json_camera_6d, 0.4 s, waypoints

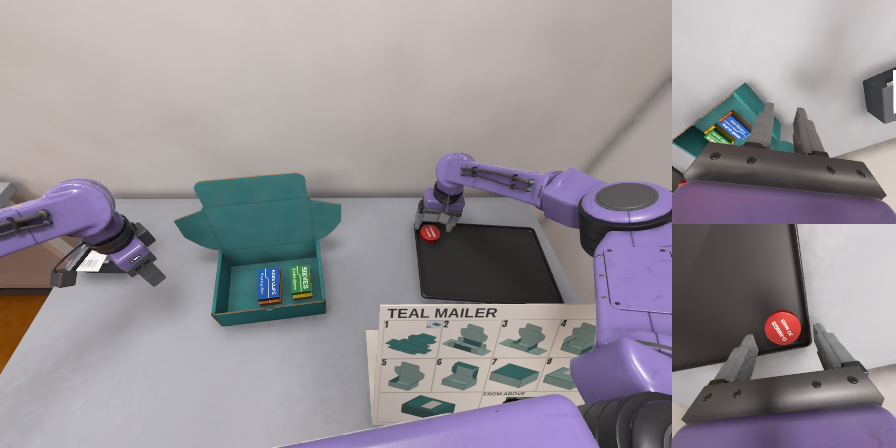R 279 2 853, 0 61 80, -99 -9 7, 79. L -378 100 604, 0 60 80, -79 -49 37, 30. Base. Head -9 53. Camera 739, 0 -60 -80
{"right": {"position": [0.279, 0.002, 0.853], "rotation": [-0.116, 0.790, -0.602, -0.993, -0.093, 0.070], "gripper": 0.079}, "left": {"position": [-0.378, 0.100, 0.604], "rotation": [-0.612, 0.631, -0.477, -0.791, -0.490, 0.366], "gripper": 0.030}, "base": [0.000, 0.000, 0.000], "head": [-0.157, 0.924]}

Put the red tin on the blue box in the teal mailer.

{"right": {"position": [0.279, 0.020, 0.876], "rotation": [-0.117, 0.790, -0.601, -0.993, -0.095, 0.068], "gripper": 0.079}, "left": {"position": [-0.377, 0.100, 0.604], "rotation": [-0.612, 0.632, -0.475, -0.791, -0.489, 0.368], "gripper": 0.030}, "base": [0.000, 0.000, 0.000], "head": [-0.157, 0.924]}
